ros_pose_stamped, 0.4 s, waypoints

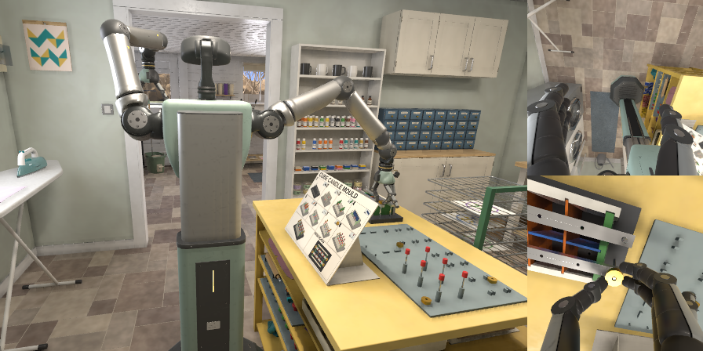R 91 -806 949, 0 0 -100, -95 -32 0, 19, tips 0 -19 145, 23 15 146, 0 17 146, -23 99 132. L 509 226 1363, 0 0 -100, 0 -100 0, 126, tips 0 76 145, 23 -74 147, 0 -74 147, -23 -74 147. Base. Camera -1123 62 1432, 94 -23 -26, -23 -97 3
right_pose: {position: {x: 0.0908, y: -0.8064, z: 0.9488}, orientation: {x: 0.814, y: -0.581, z: 0.001, w: 0.001}}
right_gripper: {position: 0.0187}
right_thumb: {thumb_x: 0.0000, thumb_y: -0.0195, thumb_z: 0.1448}
right_index: {index_x: 0.0230, index_y: 0.0150, index_z: 0.1457}
right_middle: {middle_x: 0.0000, middle_y: 0.0169, middle_z: 0.1461}
right_ring: {ring_x: -0.0230, ring_y: 0.0993, ring_z: 0.1320}
left_pose: {position: {x: 0.5090, y: 0.2256, z: 1.3625}, orientation: {x: -1.000, y: 0.000, z: 0.000, w: 0.001}}
left_gripper: {position: 0.1261}
left_thumb: {thumb_x: 0.0000, thumb_y: 0.0757, thumb_z: 0.1449}
left_index: {index_x: 0.0230, index_y: -0.0741, index_z: 0.1465}
left_middle: {middle_x: 0.0000, middle_y: -0.0741, middle_z: 0.1465}
left_ring: {ring_x: -0.0230, ring_y: -0.0741, ring_z: 0.1465}
base: {forward: 0.0000, left: 0.0000, turn_left: 0.000}

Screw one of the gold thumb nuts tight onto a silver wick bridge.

right_pose: {position: {x: 0.0937, y: -0.8067, z: 0.9490}, orientation: {x: 0.637, y: -0.771, z: -0.001, w: 0.000}}
right_gripper: {position: 0.0030}
right_thumb: {thumb_x: 0.0000, thumb_y: -0.0116, thumb_z: 0.1415}
right_index: {index_x: 0.0230, index_y: 0.0122, index_z: 0.1441}
right_middle: {middle_x: 0.0000, middle_y: 0.0131, middle_z: 0.1447}
right_ring: {ring_x: -0.0230, ring_y: 0.0893, ring_z: 0.1394}
left_pose: {position: {x: 0.5089, y: 0.2255, z: 1.3626}, orientation: {x: -1.000, y: 0.000, z: 0.000, w: 0.001}}
base: {forward: 0.0001, left: -0.0001, turn_left: 0.000}
